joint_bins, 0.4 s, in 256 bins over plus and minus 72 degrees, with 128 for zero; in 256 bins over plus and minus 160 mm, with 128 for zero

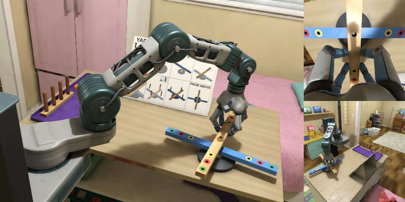R joints 45 6 45 71 0 64 -87, 481 -493 105, 0 1 -100, 81 58 0, 44, tips 0 -32 156, 31 0 157, 0 31 156, -32 0 156. Torso joints 585. Base. Camera -529 -485 773, 82 24 -51, 32 -95 7

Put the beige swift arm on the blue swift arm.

128 128 129 127 128 128 128 46 128 128 128 128 128 128 128 128 128 128 128 128 128 128 128 128
